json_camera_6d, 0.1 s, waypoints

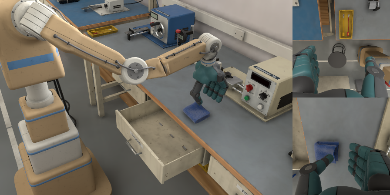R 273 -4 1253, 9 78 62, 83 -40 38, 50, tips 0 -39 180, 43 36 183, 14 36 183, -14 36 183, -43 36 183. L -476 -716 1850, 3 81 59, 52 49 -70, 156, tips 0 97 180, 43 -93 183, 14 -93 183, -14 -93 183, -43 -93 183. Camera 942, 0 -82 -58
{"right": {"position": [0.273, -0.004, 1.253], "rotation": [-0.544, -0.479, 0.689, 0.834, -0.398, 0.383], "gripper": 0.050, "thumb": [0.000, -0.039, 0.180], "index": [0.043, 0.036, 0.183], "middle": [0.014, 0.036, 0.183], "ring": [-0.014, 0.036, 0.183], "little": [-0.043, 0.036, 0.183]}, "left": {"position": [-0.476, -0.716, 1.850], "rotation": [0.856, -0.323, 0.403, 0.516, 0.495, -0.699], "gripper": 0.156, "thumb": [0.000, 0.097, 0.180], "index": [0.043, -0.093, 0.183], "middle": [0.014, -0.093, 0.183], "ring": [-0.014, -0.093, 0.183], "little": [-0.043, -0.093, 0.183]}}

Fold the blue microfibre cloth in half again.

{"right": {"position": [0.214, 0.017, 1.222], "rotation": [-0.543, -0.479, 0.689, 0.834, -0.397, 0.382], "gripper": 0.051, "thumb": [0.000, -0.040, 0.180], "index": [0.043, 0.036, 0.183], "middle": [0.014, 0.037, 0.183], "ring": [-0.014, 0.037, 0.183], "little": [-0.043, 0.036, 0.183]}, "left": {"position": [-0.477, -0.716, 1.850], "rotation": [0.856, -0.324, 0.404, 0.517, 0.495, -0.699], "gripper": 0.156, "thumb": [0.000, 0.097, 0.180], "index": [0.043, -0.093, 0.183], "middle": [0.014, -0.093, 0.183], "ring": [-0.014, -0.093, 0.183], "little": [-0.043, -0.093, 0.183]}}
